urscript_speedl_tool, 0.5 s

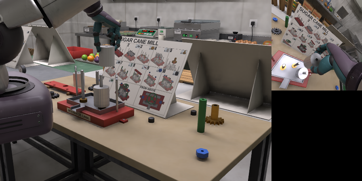R -106 138 1042, 0 100 0, 74 0 67, 50, tips 15 13 124, 24 77 125, 6 78 126, -10 43 56, -22 42 51. Base. Camera 391, 0 28 96, 100 -1 0

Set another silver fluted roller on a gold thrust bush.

speedl(in_tool([0.045, -0.023, 0.037, 0.01, 0.00, -0.02]), a=5)
rq_move(163)
set_thumb([0.000, 0.000, 0.000])
set_index([0.000, 0.000, 0.000])
set_middle([0.000, 0.000, 0.000])
set_ring([0.000, 0.000, 0.000])
set_little([0.000, 0.000, 0.000])
set_base([0.000, 0.000, 0.000])
